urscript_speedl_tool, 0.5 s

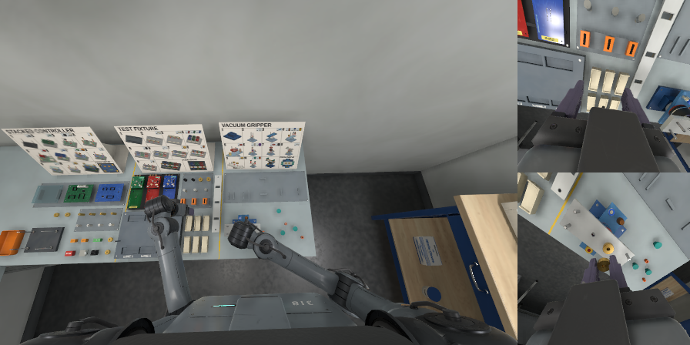R -55 789 -16, 0 100 0, 60 0 80, 23. L -353 825 76, 0 100 0, 100 0 3, 71. Base. Camera 981, 0 95 31, 100 0 0

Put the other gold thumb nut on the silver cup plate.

speedl(in_tool([0.079, -0.026, 0.025, 0.00, 0.00, -0.28]), a=5) # right
rq_move(223) # right
speedl(in_tool([0.000, 0.000, 0.000, 0.00, 0.00, 0.00]), a=5) # left
rq_move(63) # left
set_base([0.000, 0.000, 0.000])
